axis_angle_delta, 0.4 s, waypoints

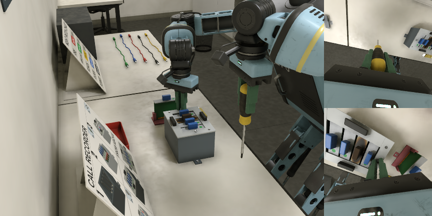R 478 -66 118, -1 1 -100, 65 -76 -1, 8. L 436 313 312, -1 0 -100, 1 -100 0, 29. Base. Camera 794 965 702, -20 -85 -48, -97 25 -4

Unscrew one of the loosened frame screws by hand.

right rotation: 0.37 -0.60 -0.71 0.1; gripper: 1.5
left position: 0.0 0.1 0.1; gripper: 0.0
base: -0.1 0.0 0.0
